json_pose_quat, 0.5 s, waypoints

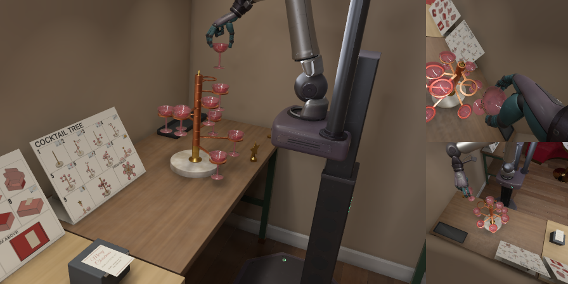R 493 -168 511, 0 0 -100, 86 51 0, 66, tips 15 7 124, 24 88 125, 6 88 126, -10 42 56, -22 42 51. Base. Camera -151 1326 775, 37 -84 -41, -90 -42 6
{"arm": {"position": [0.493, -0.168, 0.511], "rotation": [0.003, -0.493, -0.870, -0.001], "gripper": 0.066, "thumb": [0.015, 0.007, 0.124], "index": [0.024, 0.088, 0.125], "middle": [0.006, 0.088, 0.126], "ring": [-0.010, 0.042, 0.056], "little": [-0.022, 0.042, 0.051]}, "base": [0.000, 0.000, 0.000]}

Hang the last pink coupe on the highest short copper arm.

{"arm": {"position": [0.499, -0.089, 0.499], "rotation": [0.002, -0.480, -0.877, -0.004], "gripper": 0.051, "thumb": [0.015, 0.018, 0.124], "index": [0.024, 0.082, 0.125], "middle": [0.006, 0.082, 0.125], "ring": [-0.011, 0.042, 0.056], "little": [-0.021, 0.042, 0.051]}}
